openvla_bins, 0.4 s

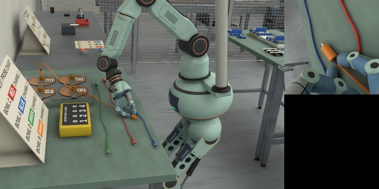R -45 81 1519, 45 87 -20, -52 44 74, 25, tips 0 28 102, 15 9 146, -14 8 147. Base. Camera 689, 5 -92 -39

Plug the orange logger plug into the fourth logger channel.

128 128 128 128 128 128 0 128 128 128 117 118 119 139 119 120 128 128 128
